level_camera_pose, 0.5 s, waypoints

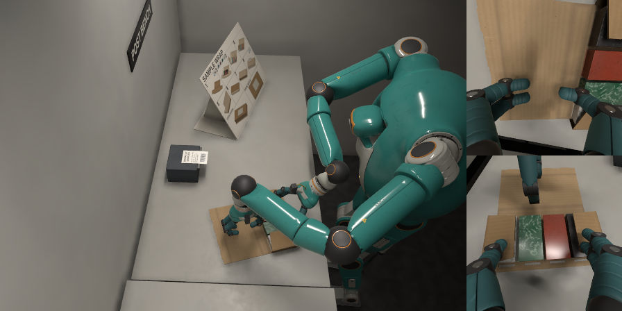R 173 1093 730, -63 77 -11, -24 -5 97, 119, tips 0 -70 145, 12 67 147, -12 67 146. L 46 1112 683, 3 100 5, 96 -4 27, 40, tips 0 29 130, 12 -28 131, -12 -28 130. Base. Camera 1141, 1 74 67, 100 -1 0
R543773433437577489476495597119t500500500i500500500m500500500 L512778421503600505596496527040t500500500i500500500m500500500 B500500500

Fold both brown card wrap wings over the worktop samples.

R543773433437577489476495597118t500501500m500499500 L505779450504600501596496527040t500500499i500501500
